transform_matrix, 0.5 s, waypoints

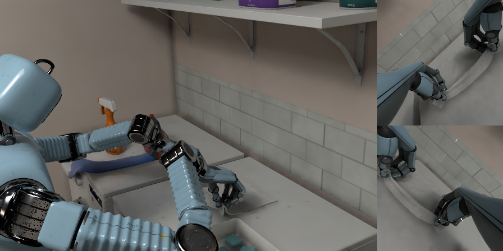R 606 -21 48, -5 -1 -100, 99 14 -5, 1, tips 16 77 127, 25 94 127, 7 96 127, -11 91 122, -28 93 106. L 604 156 48, -6 1 -100, -99 14 6, 1, tips 16 -77 127, 25 -94 128, 6 -95 127, -11 -90 122, -28 -93 106. Camera 22 -982 695, 43 84 -34, 88 -47 -6
right matrix: -0.138 0.989 -0.050 0.606 0.990 0.138 -0.005 -0.021 0.002 -0.050 -0.999 0.048; gripper: 0.001; thumb: 0.016 0.077 0.127; index: 0.025 0.094 0.127; middle: 0.007 0.096 0.127; ring: -0.011 0.091 0.122; little: -0.028 0.093 0.106
left matrix: -0.142 -0.988 -0.056 0.604 -0.990 0.142 0.011 0.156 -0.003 0.057 -0.998 0.048; gripper: 0.001; thumb: 0.016 -0.077 0.127; index: 0.025 -0.094 0.128; middle: 0.006 -0.095 0.127; ring: -0.011 -0.090 0.122; little: -0.028 -0.093 0.106

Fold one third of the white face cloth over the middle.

right matrix: -0.139 0.986 -0.089 0.607 0.990 0.138 -0.012 -0.020 0.000 -0.090 -0.996 0.056; gripper: 0.000; thumb: 0.017 0.086 0.125; index: 0.024 0.090 0.126; middle: 0.007 0.094 0.127; ring: -0.011 0.090 0.123
left matrix: -0.141 -0.986 -0.091 0.606 -0.990 0.141 0.014 0.155 -0.001 0.092 -0.996 0.056; gripper: 0.000; thumb: 0.017 -0.086 0.125; index: 0.024 -0.089 0.127; middle: 0.007 -0.094 0.127
